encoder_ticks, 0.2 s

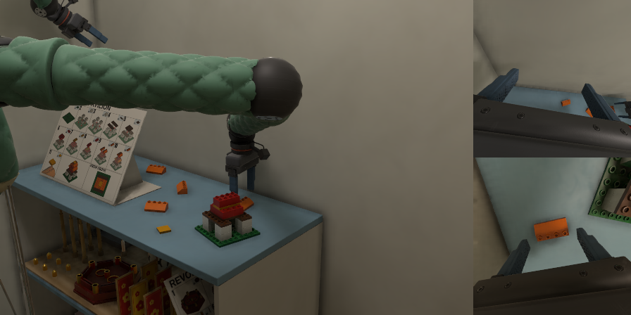R joints 87 54 -110 106 -99 69 -47, 727 -305 53, 0 0 -100, -98 -20 0, 82. L joints 152 -14 146 130 114 52 66, 705 380 440, 75 -18 -64, -8 -98 18, 110. Torso joints 693. Base. Camera -312 -1281 643, 68 66 -32, 69 -72 -1
3041,2658,793,3255,924,2831,1511,82,3778,1886,3712,3526,3343,2639,2804,110,693,0,0,2048

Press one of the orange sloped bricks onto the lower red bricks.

3033,2654,791,3248,919,2824,1510,82,3778,1886,3713,3526,3343,2639,2804,110,693,0,0,2048
